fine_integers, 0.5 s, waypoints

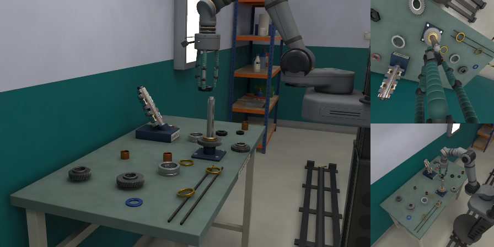R 538 46 296, 1 0 -100, -92 40 -1, 57. Base. Camera 114 1466 516, 33 -91 -25, -94 -34 2
53847,4578,29619,-17220,26214,-67,5718,0,0,0

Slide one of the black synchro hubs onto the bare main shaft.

51061,5250,27973,-17308,26262,-35,4351,2,-2,0
